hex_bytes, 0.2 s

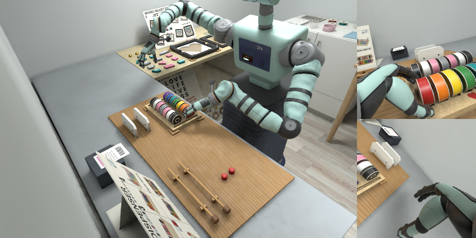R -188 522 1152, 0 100 0, -80 0 -60, 68, tips 13 -1 105, 20 80 105, 6 79 105. L 21 651 872, -49 79 37, 74 15 66, 62, tips 12 -2 104, 20 -77 105, 5 -76 105. Base. Camera 704, -4 62 78, 100 6 0

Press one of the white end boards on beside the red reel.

8008008008008008002998008008008008008008008008008307D673380080080039E800800800800800800800800800800800800
